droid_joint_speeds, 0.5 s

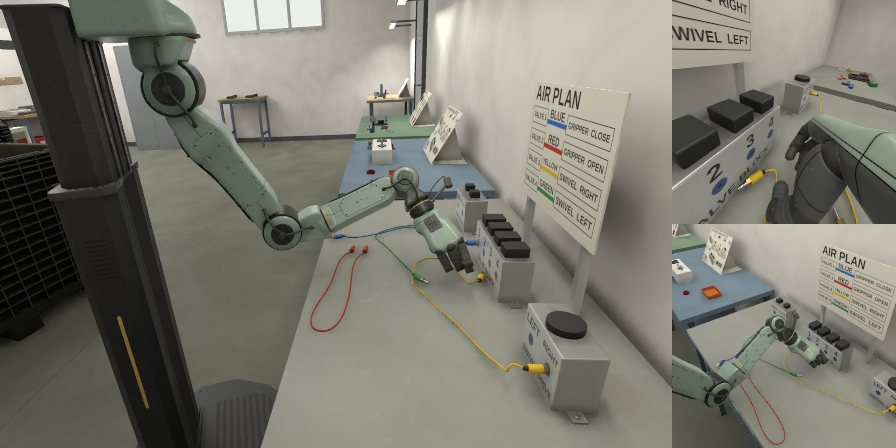R joints 6 24 88 -39 -87 96, 707 -201 849, 46 -8 -89, -16 -99 1, 22, tips 22 28 129, 22 85 131, 8 53 89, -13 48 80. Torso joints 593. Base. Camera 200 -975 1343, 21 90 -38, 97 -25 -5

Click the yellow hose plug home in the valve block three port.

[-0.01, 0.00, -0.03, 0.00, 0.03, 0.03, 0.81, 0.000, 0.000, 0.000, 0.000, 0.000, 0.000, 0.000, 0.000, 0.000, 0.000, 0.000, 0.000, 0.000, 0.000, 0.000, 0.000]
